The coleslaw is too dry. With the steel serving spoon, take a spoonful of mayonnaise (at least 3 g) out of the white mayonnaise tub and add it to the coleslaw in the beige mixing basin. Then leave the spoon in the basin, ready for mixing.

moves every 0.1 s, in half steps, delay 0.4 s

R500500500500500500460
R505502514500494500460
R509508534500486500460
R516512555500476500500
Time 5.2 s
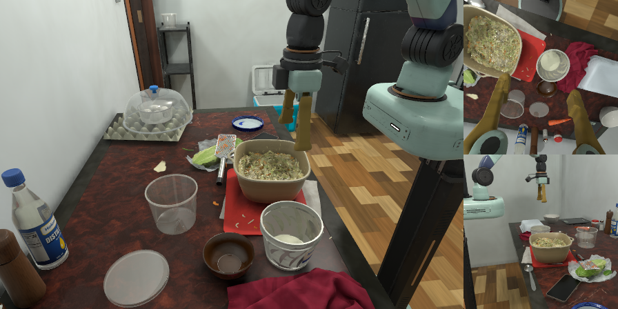C531 R527563371500600500510500401100e570484390

R521516573500468500460
R521518581502464500475
R521518581502462500500
R523518577502462500500
R523518577502462500500
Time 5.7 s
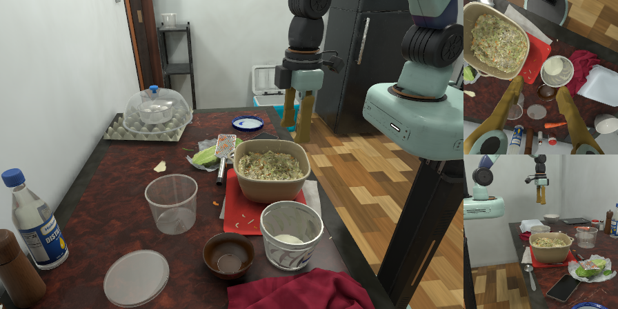C531 R529565379500600499523499403059e571482393

R521518577502462500500
R521518577502462500500
R521516575504462500500
R521516575504462500500
R521518575504462500500
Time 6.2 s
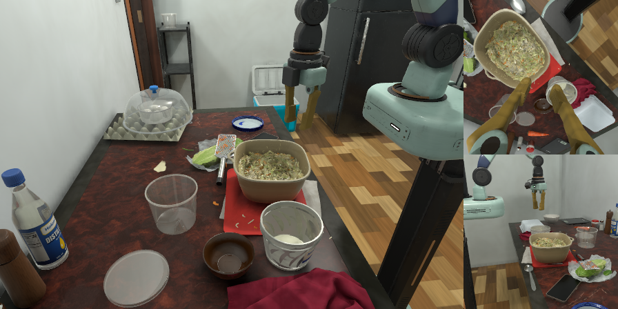C531 R535570400500600499555499416035e575479402

R521518575502462500500
R521518575502462500500
R521516577504464500500
R519516577504464500500
R521518577504462498500
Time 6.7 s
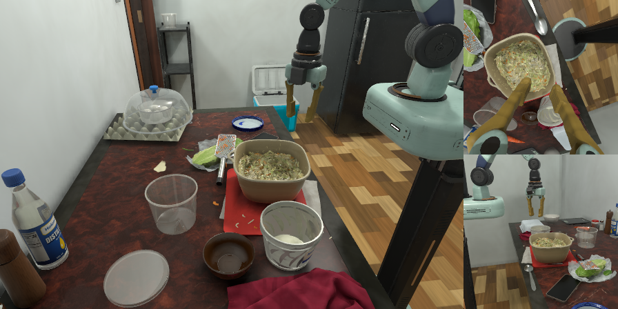C531 R541575422499600499582500443035e576479412

R521518577502462498500
R521518579502462500500
R521518581504462500500
R523518583504462500500
R521516573502466500500
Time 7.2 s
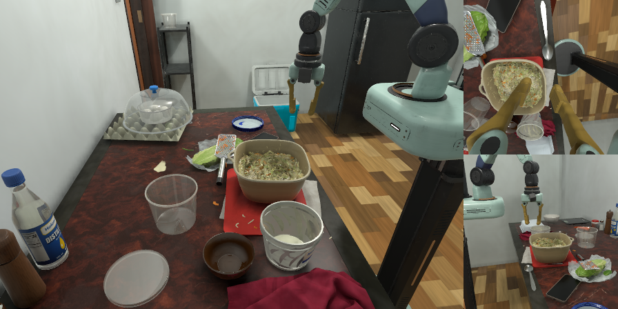C531 R547579442500600499597500474035e575482423

R516514557502474500500
R509508536504484500500
R503504516
hold
hold
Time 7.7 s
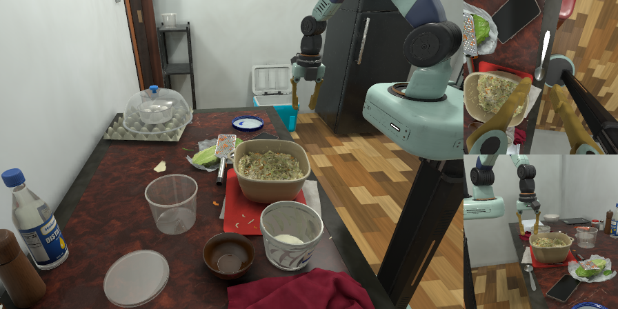C531 R553584460499600499600501503035e576487433

hold
R500504500
R500516500e500518500
R500532500e500534500
R500544500e498544502
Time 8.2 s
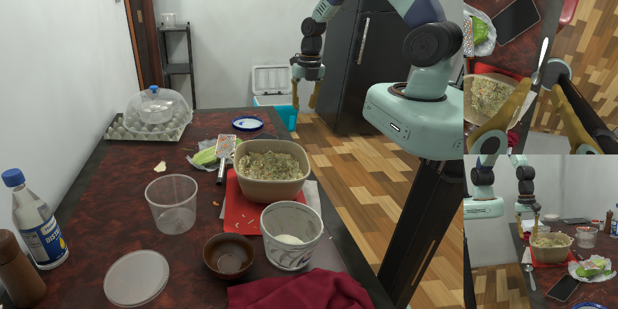C531 R553584463500600500600500508035e576489435

R500552500e496548504
R500550500e496548504
R500542502e500542500
R500540500e500542500
R500540500e500542500
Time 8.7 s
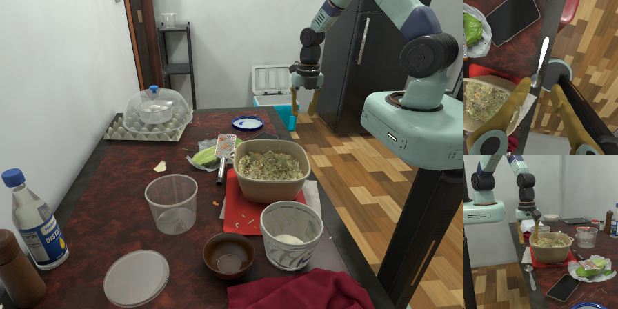C531 R553592463500600500600500508035e576495435

R500538500e500542500
R500538500e500540498
R500532500e502536496
R500516500e502524496
R500504500
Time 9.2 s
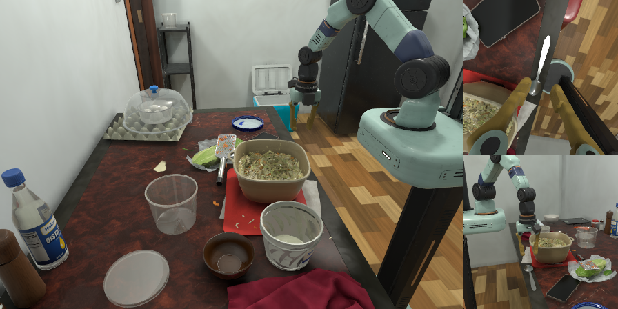C531 R553605463500600500600500508035e576509436

hold
hold
hold
R498516498
R496532498
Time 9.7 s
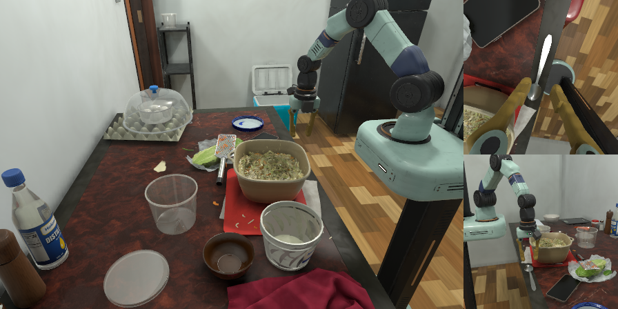C531 R553609463500600500600500508035e576514435

R494544496
R494552496500500498500
R496556496
R498554496
R498544498
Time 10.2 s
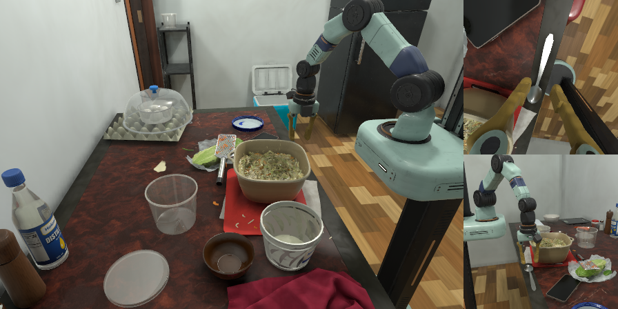C531 R553614463500600500600500508035e575516436

R500532500
R500516500
hold
hold
hold
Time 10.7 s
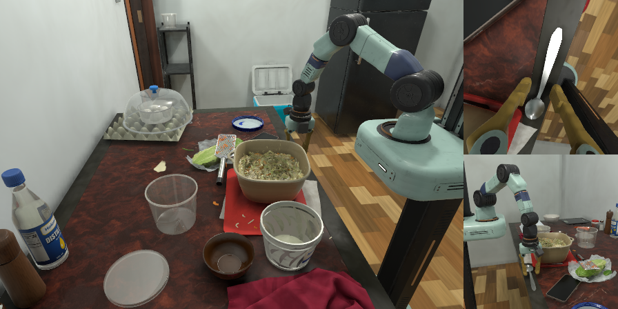C531 R552628462501600500600499508035e569526441

R500500500500500500465
hold
hold
hold
hold
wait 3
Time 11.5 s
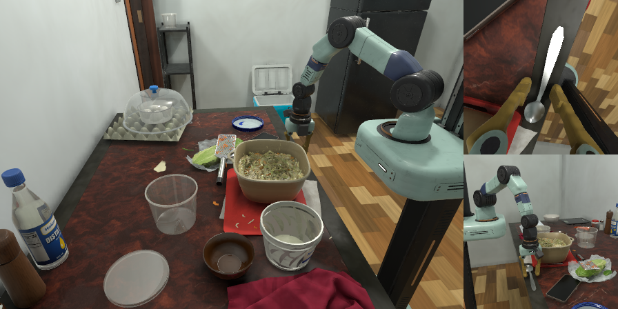C531 R552628462501600500600499508034e569526441

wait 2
R500494500500508500500
R500486502500518500500
R500486500500528500500
R500492500498534500500
R500496500498536500500
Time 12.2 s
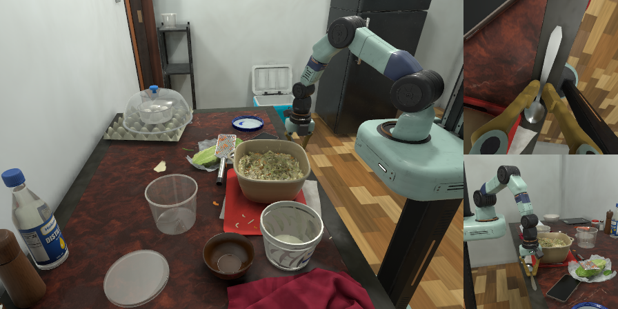C531 R552628462501600500600499507006e569526441

R500496500500536500500
R500498500500538500500
R500498500500538500500
R500500500500536500500
R500500500500536500500
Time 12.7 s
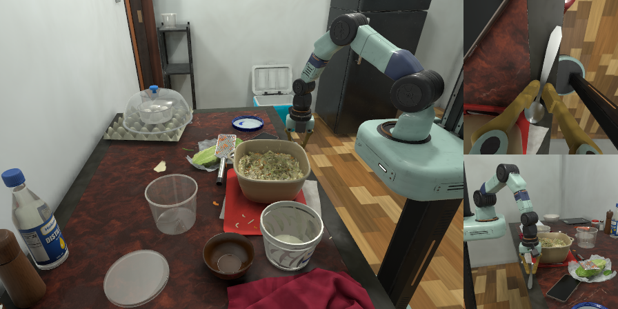C531 R552626462500600499598500482006e570525441

R500500500500536500500
R500500500500536500500
R500500500500536500500
R500500500500536500500
R500502500500538500500
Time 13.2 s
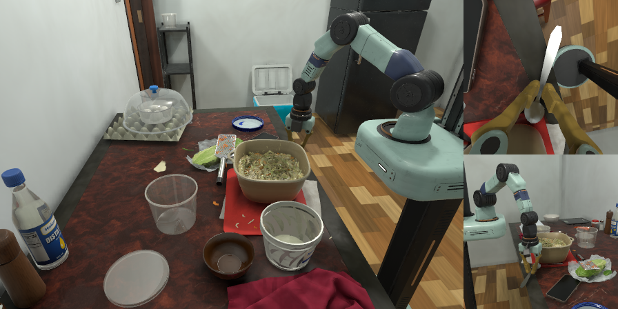C531 R552626462500600499585500447006e570524441

R500502500500538500500
R500504500500536500500
R500506500500534500500
R500510500500528500500
R500512500500520500500
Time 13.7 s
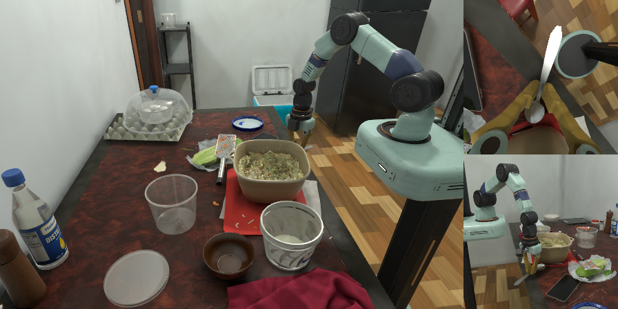C531 R552626462500600499564500423006e570524441

R500508500500512500500
hold
hold
R500500500500500500524
hold
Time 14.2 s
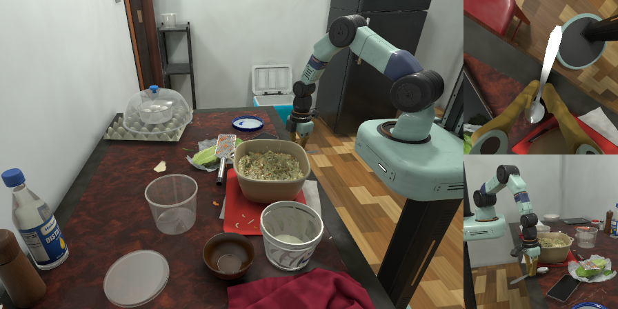C531 R552628462500600499540500408006e570526441

hold
hold
hold
hold
hold
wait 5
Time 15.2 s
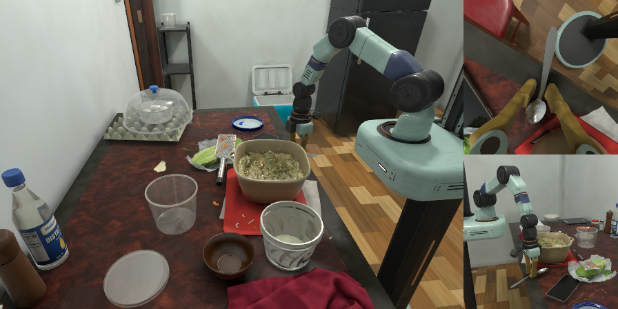C531 R552628462500600499538500408029e570526442

R506492502
R514486505502498504500
R527492513502496508500
R539504519500496510500
R545514520500496512500
R545518520502496512500
R539526517504498510500
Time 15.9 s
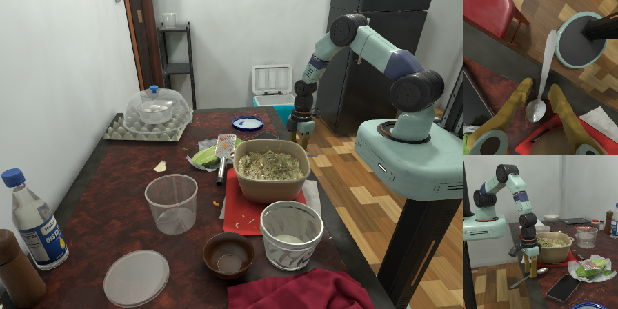C531 R553627463499600500539501408030e571525441

R531532513502498508500
R518532507502498504500
R508528502
R502516500
hold
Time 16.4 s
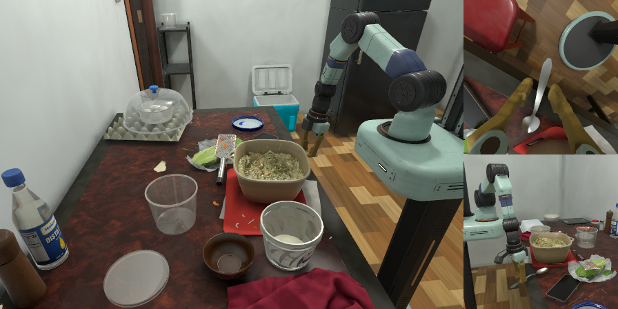C531 R564630468488599502541507409030e580525448

hold
R500500498500500500470
hold
R500500500
hold
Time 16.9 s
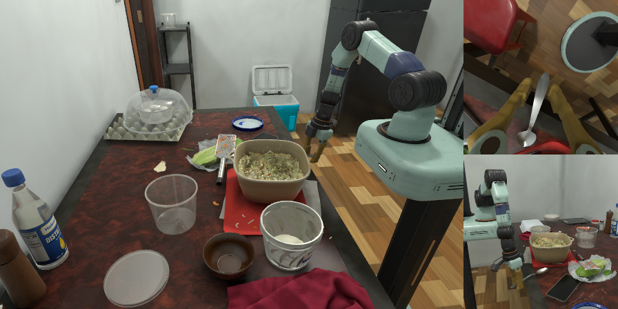C531 R566636469486599502542508409030e582530451

hold
hold
hold
hold
R500472500
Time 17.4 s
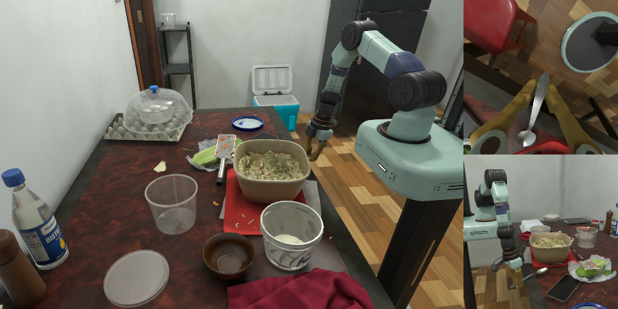C531 R566636468486599502542508409012e581530451

R500442500
R500416500
R500402500
R500394498500498498500
R496396494500496498500
R485404485504486496500
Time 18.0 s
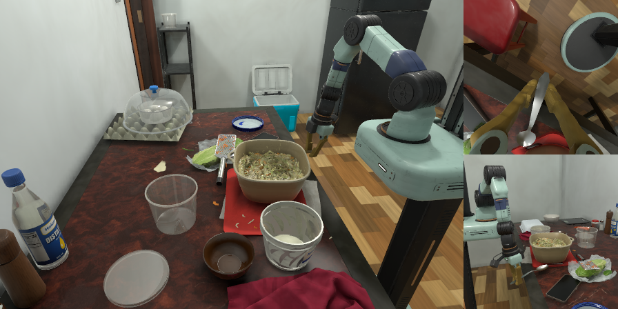C531 R566630469486599503542508409011e582525449

R473416475510476494500
R465438467514470491500
R461456463514468491500
R461466465514466493500
R461472465514466493500
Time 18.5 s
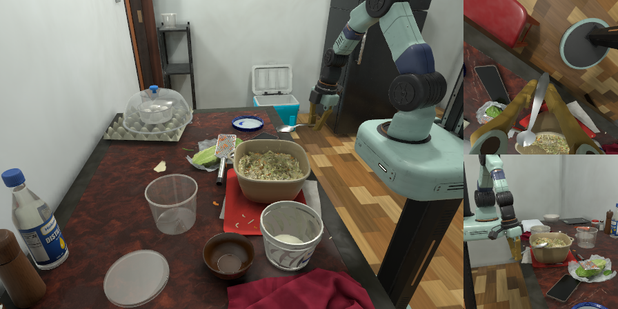C531 R565603467487599504546510412011e587507433

R463474465516466493500
R463476463516466493500
R462476461516468493500
R460474459516468493500
R462474455516466495500
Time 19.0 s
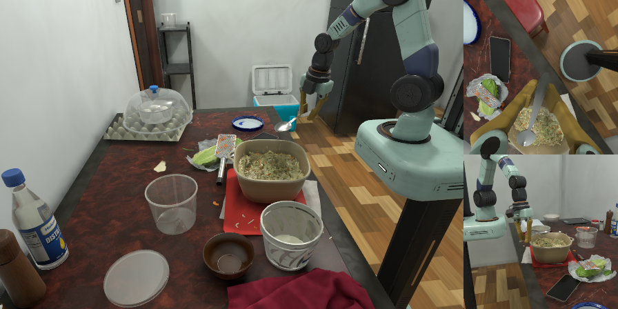C531 R555591458492598515570516431011e587501420

R462476451518466497500
R464476449520468499500
R466478445520468499500
R468478441520468501500
R468478439520470503500
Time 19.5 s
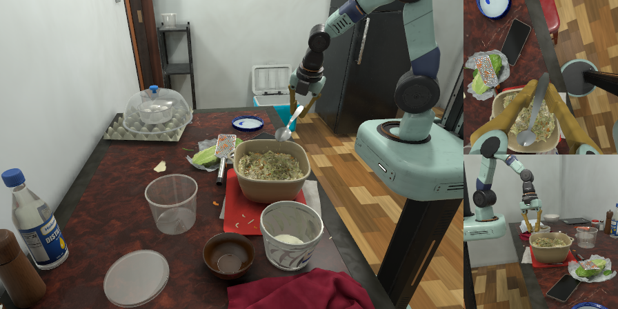C531 R545584448492595529588520458011e587499411

R470478437520470505500
R471480433520470505500
R473482431520470507500
R475482429522470509500
R475482429522472511500
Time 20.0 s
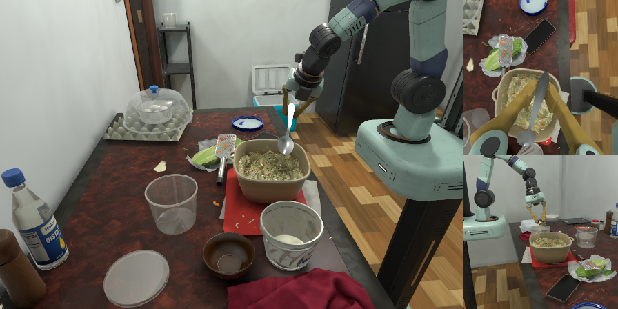C531 R536578433482588544596525489011e590498405

R477482427522472511500
R477484425521472513500
R479484425521472513500
R479484425523472513500
R479486425523472513500
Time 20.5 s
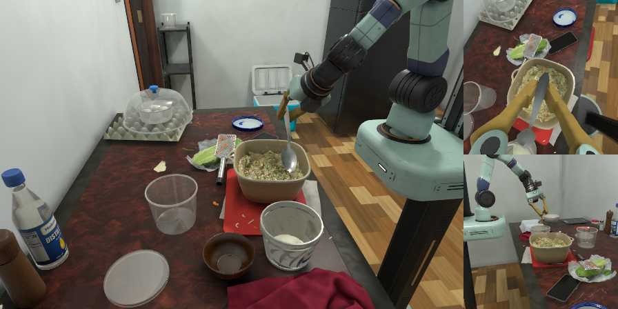C531 R529572415463575555593531520011e589499399

R479488425523472513500
R481490427523472513500
R483498431521472515500
R486508439519472515500
R492520458515476513500
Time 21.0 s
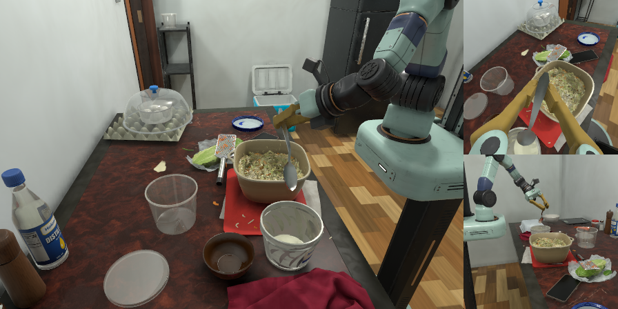C531 R524568396442557558581533549011e586502389

R497526478508480510500
R500520492
R502508498500496502500
hold
hold
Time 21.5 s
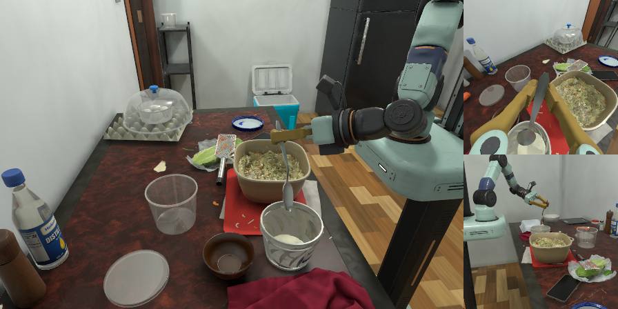C531 R520569379423538551563531572011e583508377

R494518498498496502500
R486540495494490504500
R482560493490484506500
R482572489486482507500
R481578487488484504500
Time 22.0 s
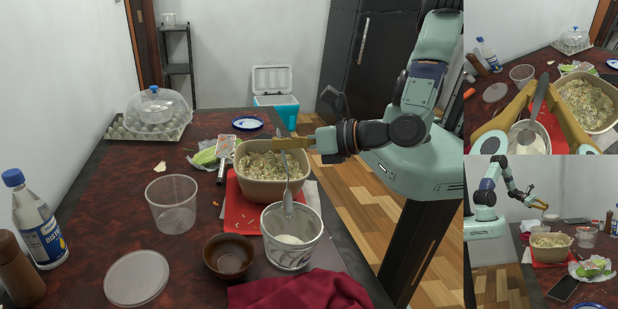C531 R520571378419535547558532575011e583509375

R483576487490488500500
R486562489
R490544490
R496522494498498500500
hold
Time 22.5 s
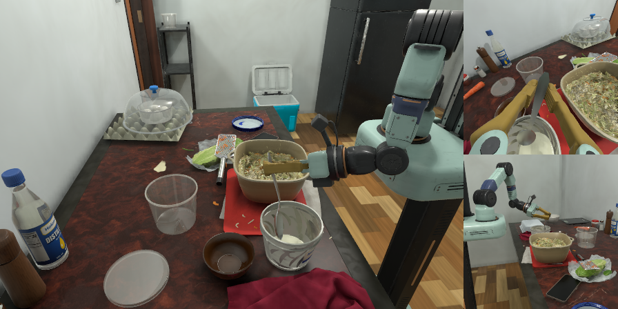C531 R515587376412533535546541579012e576519368

R500500500
hold
hold
hold
R500502500
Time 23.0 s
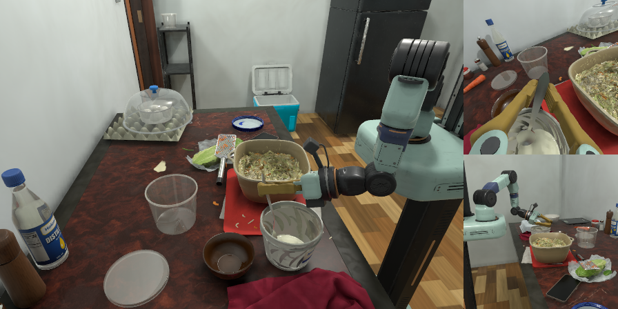C531 R513597374411534531544543579012e572528365

R500504500
hold
hold
hold
hold
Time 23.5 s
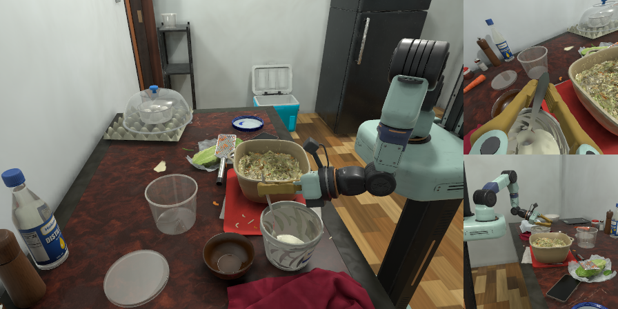C531 R513597374411534531544543579011e572528365

hold
R500502500
hold
hold
hold
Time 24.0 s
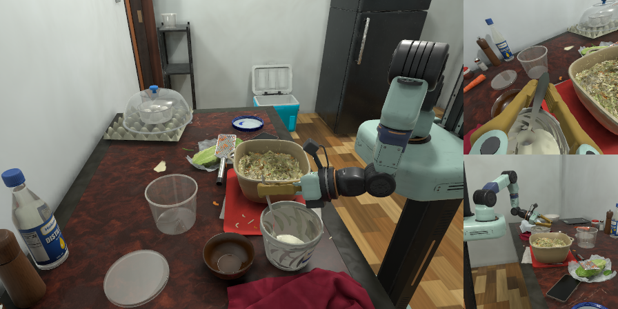C531 R513598374411534531544543579011e572528365

hold
hold
hold
hold
hold
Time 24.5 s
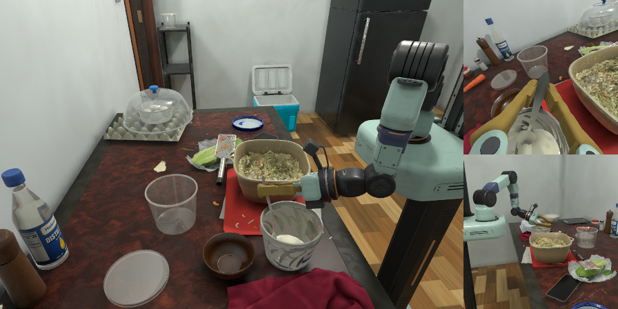C531 R513598374411534531544543579011e572528364

R500502502
hold
hold
hold
hold
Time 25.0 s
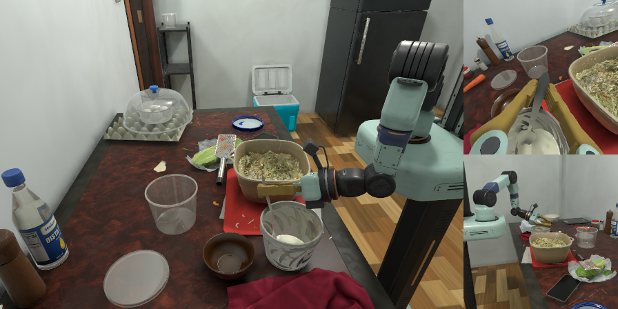C531 R513598374411534531544543579011e572528364

hold
R500500500
R500502500
hold
hold
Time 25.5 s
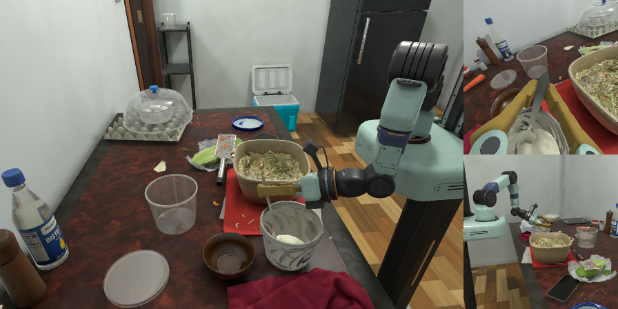C531 R513598374411534531544543579011e571529364

hold
hold
hold
hold
R500502500
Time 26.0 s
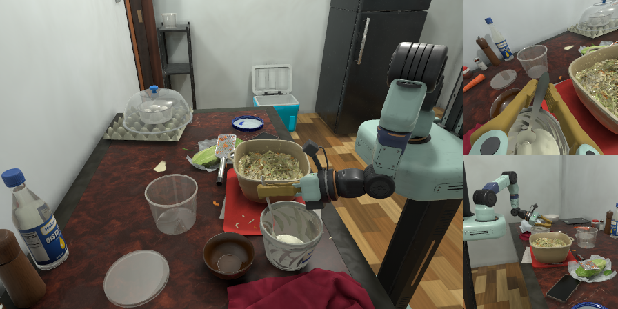C531 R513599374411534531544543579011e571529364

hold
hold
hold
hold
hold
